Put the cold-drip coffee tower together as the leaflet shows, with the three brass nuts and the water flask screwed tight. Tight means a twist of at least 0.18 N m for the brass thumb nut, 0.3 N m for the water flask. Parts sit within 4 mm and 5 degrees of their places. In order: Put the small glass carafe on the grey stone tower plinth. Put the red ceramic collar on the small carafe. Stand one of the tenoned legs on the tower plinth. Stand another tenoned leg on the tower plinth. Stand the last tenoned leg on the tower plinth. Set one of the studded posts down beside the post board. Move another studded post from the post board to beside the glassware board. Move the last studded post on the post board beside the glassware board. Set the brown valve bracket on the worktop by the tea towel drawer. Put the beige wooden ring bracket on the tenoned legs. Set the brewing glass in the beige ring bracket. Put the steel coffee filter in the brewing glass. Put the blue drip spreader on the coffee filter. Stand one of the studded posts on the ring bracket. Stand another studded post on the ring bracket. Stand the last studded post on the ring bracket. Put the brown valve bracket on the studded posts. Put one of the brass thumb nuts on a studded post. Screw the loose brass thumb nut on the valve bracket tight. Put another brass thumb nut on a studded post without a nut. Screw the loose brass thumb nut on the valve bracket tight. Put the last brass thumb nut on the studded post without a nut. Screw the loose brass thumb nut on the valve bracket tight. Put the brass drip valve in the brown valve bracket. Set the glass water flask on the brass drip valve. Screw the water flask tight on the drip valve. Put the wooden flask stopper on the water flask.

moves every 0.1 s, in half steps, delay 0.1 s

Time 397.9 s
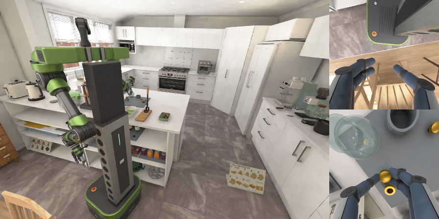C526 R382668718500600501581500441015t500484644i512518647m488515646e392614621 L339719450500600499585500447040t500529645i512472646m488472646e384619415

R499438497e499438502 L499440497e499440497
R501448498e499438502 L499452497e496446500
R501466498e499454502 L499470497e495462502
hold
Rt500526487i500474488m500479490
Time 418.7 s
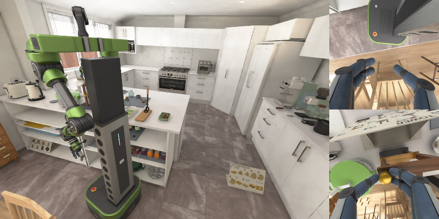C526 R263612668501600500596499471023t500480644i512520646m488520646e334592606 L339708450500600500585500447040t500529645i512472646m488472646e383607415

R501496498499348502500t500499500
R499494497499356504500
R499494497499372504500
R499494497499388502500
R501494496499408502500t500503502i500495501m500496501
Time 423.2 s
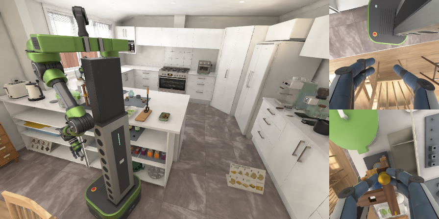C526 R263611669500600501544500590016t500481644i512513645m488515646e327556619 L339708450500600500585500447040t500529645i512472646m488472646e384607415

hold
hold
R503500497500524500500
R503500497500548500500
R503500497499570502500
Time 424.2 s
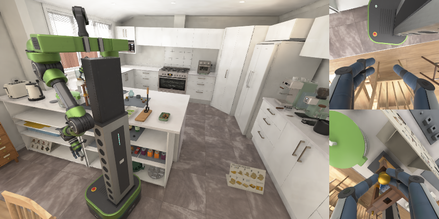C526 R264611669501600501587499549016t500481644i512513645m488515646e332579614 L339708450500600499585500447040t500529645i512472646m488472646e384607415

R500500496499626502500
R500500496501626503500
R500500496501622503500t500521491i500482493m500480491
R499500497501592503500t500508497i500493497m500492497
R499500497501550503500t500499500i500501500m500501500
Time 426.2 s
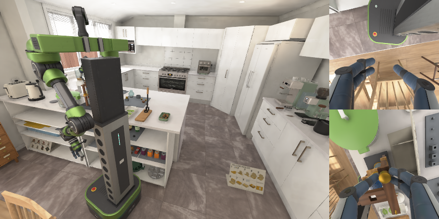C526 R263611669500600500545500589021t500480645i512518647m488519647e328557619 L339708450500600499585500447040t500529645i512472646m488472646e384607415

R501504498502512501500t500517493i500486495m500485494
R503504497503536499500t500518493i500485495m500483494
R504502495500560500500
R504502495500582500500t500521491i500483493m500481492
R503502497500600500500t500524489i500480492m500479491
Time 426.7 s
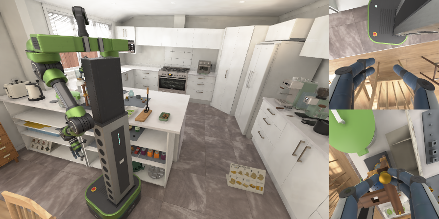C526 R263611669500600501556499583017t500483644i512516646m488517646e329564618 L339708450500600500585500447040t500529645i512472646m488472646e384607415

R503502497499614502500t500526487i500478491m500476490
R503502497499622502500
R504502495499626502500
R502502494499626502500m500477490
R500502496499626502500
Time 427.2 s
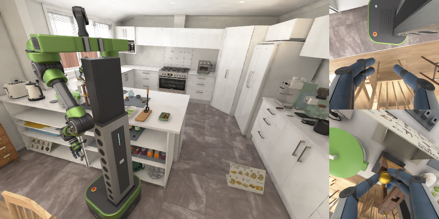C526 R264611669501600500597499525016t500483644i512515646m488517646e333584612 L339708450500600499585500447040t500529645i512472646m488472646e383607415

R500502496501626503500
R500502496501606503500t500514495i500489496m500488496
R501502496502570501500t500500499i500499500m500499500
R501502498502510501500t500499500i500501500m500501500
R503502499502444501500t500498500i500503500m500503500
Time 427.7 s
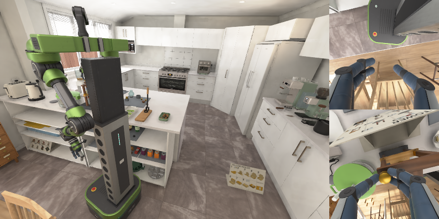C526 R263611668500600500588500452018t500482644i512516646m488517646e333593605 L339708450500600500585500447040t500529645i512472646m488472646e383607415

R503502499500394500500t500498500i500504500m500504500
R502500501500364500500t500497500i500504500m500504500
R500496500499350502500
R500496500499346502500i500501500
R499494497499356504500
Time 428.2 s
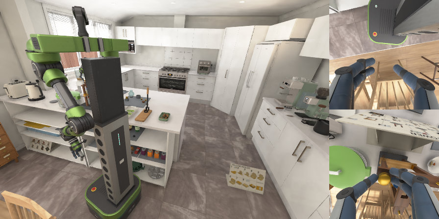C526 R264612669502600500599498510027t500477644i512521646m488522646e334587610 L339708450500600499585500447040t500529645i512472646m488472646e383607415

R500494496499374504500
R500496496499392504500
R501494496499408502500t500502501i500496500m500495500
R501490496499436502500t500508501
R502486494500464500500t500508501m500495500
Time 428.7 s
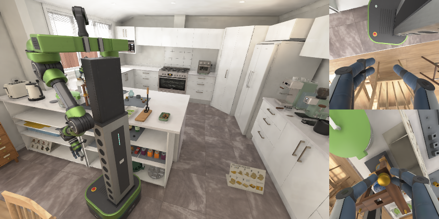C526 R263612669500600501558500581027t500477644i512520646m488522646e329566618 L339708450500600499585500447040t500529645i512472646m488472646e384607415

R504492495500484500500t500498500i500496500m500498500
R502496494t500500499i500500501
R502502494t500513495i500492497m500488496
R501504496500506500500t500526488i500484493m500481492
R501504496500528500500t500530484i500479490m500476489
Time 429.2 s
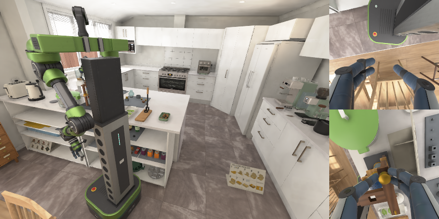C526 R263611669500600500544500590019t500481645i512516646m488519647e328557619 L339708450500600499585500447040t500529645i512472646m488472646e384607415

R503504497500554500500t500522489i500484493m500480491
R503502497500576500500t500519492i500486495m500481493
R503502497500596500500t500522490i500484493m500479491
R503502497499610502500t500525488i500481492m500476490
R504502495499620502500t500526486i500480491m500475489
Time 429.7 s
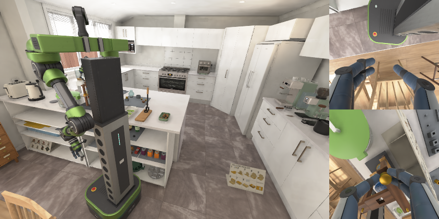C526 R263611669500600501571499570016t500484644i512515645m488519646e331572616 L339708450500600499585500447040t500529645i512472646m488472646e384607415

R502502494499624502500
R502502494499626502500
R500502496499616502500t500526487
R500502496501582503500
R500502496501546503500
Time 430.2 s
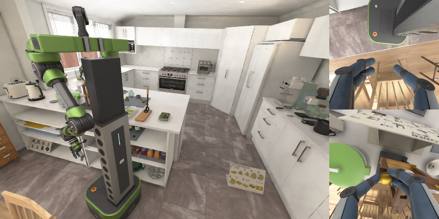C526 R264611669501600500600499497015t500484643i512515645m488519646e334589609 L339708450500600499585500447040t500529645i512472646m488472646e383607415

R501502498
hold
hold
hold
R501502496500538500500
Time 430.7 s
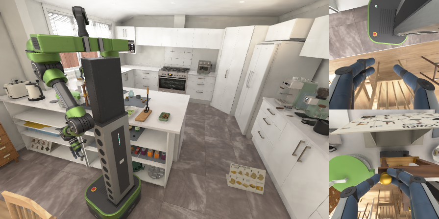C526 R263611669500600500597500478015t500484643i512515645m488519646e334591607 L339708450500600499585500447040t500529645i512472646m488472646e383607415

R501502496500568500500t500520491i500485494m500480492
R501502496500568500500t500507497i500495498m500493498
R501502498502538501500t500499500i500501500m500501500
R501502498502474501500t500498500i500502500m500502500
R501502498500416500500t500498500i500503500m500503500
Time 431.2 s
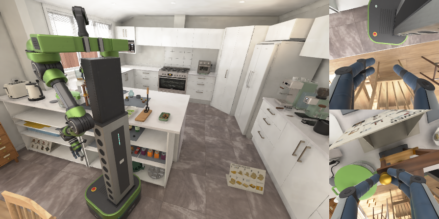C526 R263611668500600500587500450018t500482644i512515645m488520646e333593604 L339708450500600500585500447040t500529645i512472646m488472646e383607415

R503502499500374500500t500497500i500504500m500504500
R503498499500356500500
R503496499499348502500t500498500
R501494498499350504500
R499494497499364504500
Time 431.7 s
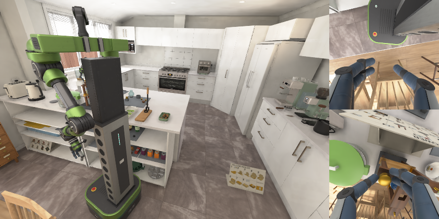C526 R264612669502600501598498520027t500478644i512520645m488524647e334586611 L339708450500600499585500447040t500529645i512472646m488472646e384607415

R499494497499384504500
R499494497499398502500t500499501i500502501m500499500
R500492496497422501500t500506501i500497501m500491500
R501486496497450501500t500507501i500497501m500490500
R504488495t500503501i500496500m500495500
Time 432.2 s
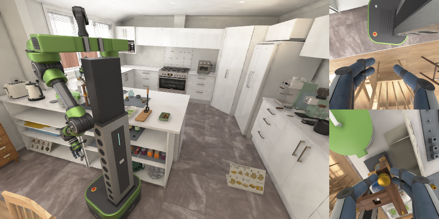C526 R263612669500600501554499584026t500478645i512521646m488522647e329564618 L339708450500600499585500447040t500529645i512472646m488472646e384607415

R504494495500490500500t500498500i500495500m500500499
R504500495t500508497i500495498m500492497
R501504496t500520491i500488495m500484494
R501504496502516501500t500529485i500481491m500476490
R501502498502540501500t500526487i500483493
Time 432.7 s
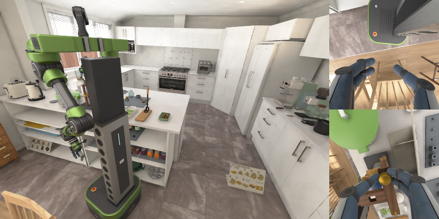C526 R263611669500600500544500590017t500483645i512514645m488519647e328556619 L339708450500600499585500447040t500529645i512472646m488472646e384607415

R503502497500564500500t500519492i500488496m500480493
R504502495500584500500t500520491i500488495m500479492
R504502495499602502500t500523489i500485494m500476491
R504502495499614502500t500526487i500483492m500474489
R502502494499622502500t500527486i500482492m500473489
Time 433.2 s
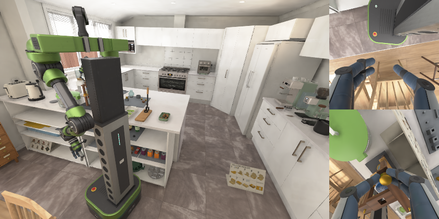C526 R263611669501600501575499566015t500484644i512513645m488519647e331574616 L339708450500600499585500447040t500529645i512472646m488472646e384607415

R502502494499624502500
R500502496499626502500
R500500496501626503500
R500500496501626503500t500525487i500483492m500474489
R500500496501602503500t500513495i500492497m500487496
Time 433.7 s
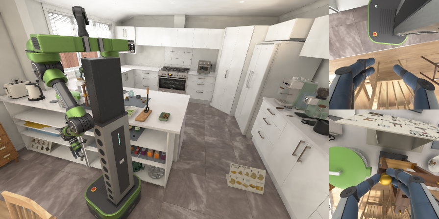C526 R264612669501600500599499490015t500484644i512513645m488519647e334589608 L339708450500600499585500447040t500529645i512472646m488472646e383607415

R499500497501566503500t500499500i500500501m500500501
R499500497502504501500t500499500i500502500m500501500
R501502498502438501500t500498500i500503500m500503500
R503502499502388501500t500497500i500504500m500503500
R503500499500360500500t500495500i500508500m500505499
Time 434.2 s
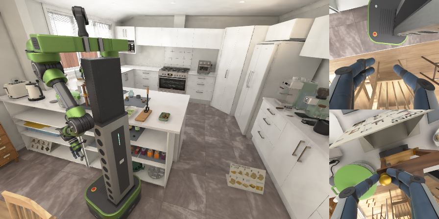C526 R263612668500600500591500458020t500481644i512515645m488521647e333592605 L339708450500600500585500447040t500529645i512472646m488472646e383607415

R502496501499350502500t500494501i500508501m500503500
R500496500499348502500m500501500
R499496497499358504500t500498501
R499496497499378504500
R501496498499394502500i500501500
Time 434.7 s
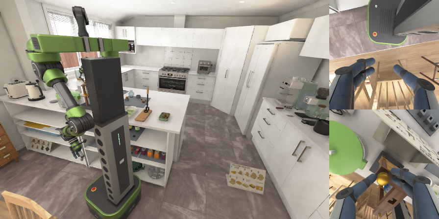C526 R264612669501600501586499550032t500475645i512523646m488525647e332579614 L339708450500600499585500447040t500529645i512472646m488472646e384607415

R501494496499412502500t500505500i500496500m500494500
R502488494499438502500t500510500i500490500
R502486494t500505500i500494501m500494500
R502490494500484500500t500506500i500495500m500494500
R501496496t500502499i500499499m500498499
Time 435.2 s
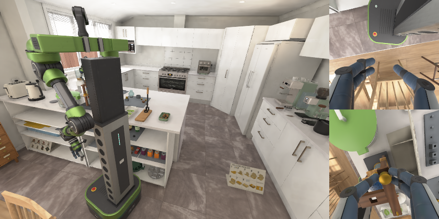C526 R263611669500600500547500588021t500481646i512518647m488520647e328559619 L339708450500600499585500447040t500529645i512472646m488472646e384607415

R501502496t500514494i500490496m500490496
R501504496500504500500t500524488i500483492m500482492
R503504499500524500500t500526487i500480492m500480492
R503502497500546500500t500526487i500479492m500478491
R503502497500562500500t500528485i500478490m500476489
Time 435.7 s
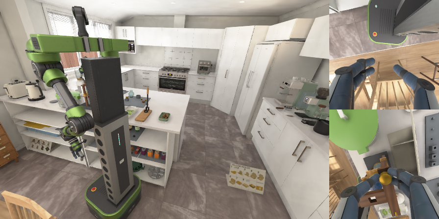C526 R263612669500600500547500588016t500484644i512516646m488518646e328558619 L339708450500600499585500447040t500529645i512472646m488472646e384607415

R504502495500582500500
R504502495500600500500
R502502494499614502500
R502500494499622502500
R502500494499624502500
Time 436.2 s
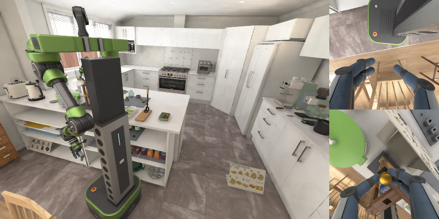C526 R263612669501600501586499552016t500484644i512516646m488518646e332578614 L339708450500600499585500447040t500529645i512472646m488472646e384607415

R500500496499626502500
R500500496501626503500
R500500496501624503500t500525487i500480491m500478490
R500500496501598503500t500512496i500491497m500490497
Rt500499500i500501500m500501500
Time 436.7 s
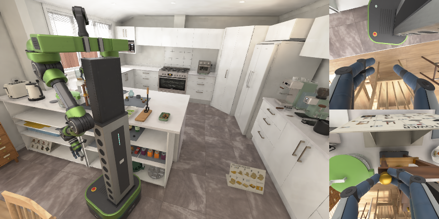C526 R263612669501600500596499471016t500484644i512515646m488518646e334591607 L339708450500600499585500447040t500529645i512472646m488472646e383607415

R501500498502496501500t500498500i500502500m500502500
R503502499503432499500t500498500i500503500m500503500
R503502499503384499500t500497500i500503500m500503500
R503500499500360500500t500495500i500506500m500505500
R500496500499382502500t500494500m500503500
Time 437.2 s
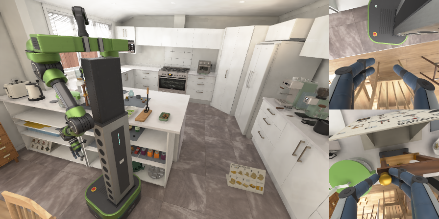C526 R264612668501600500597499475023t500480645i512519646m488521647e334592606 L339708450500600500585500447040t500529645i512472646m488472646e383607415

R500494500499424504500
Rt500498501
hold
hold
hold
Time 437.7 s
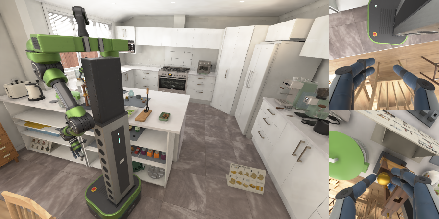C526 R263612669500600500596500527033t500474646i512524646m488524647e334585612 L339708450500600499585500447040t500529645i512472646m488472646e384607415

R503498497500454500500
R503500499500412500500
R501498498500388500500
R501498498500392500500
R500496496500402500500
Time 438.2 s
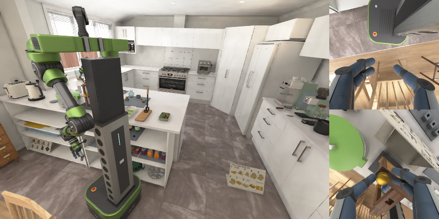C526 R264612669500600501582499557033t500474646i512524646m488524647e332577615 L339708450500600499585500447040t500529645i512472646m488472646e384607415

R500492494499422502500t500509500i500493501m500492500
R503486493497450501500t500504499i500499500m500498500
R505486493499474502500t500513495i500491497m500491497
R504492495500490500500t500524489i500482493m500481493
R503498497t500529485i500476491m500476490
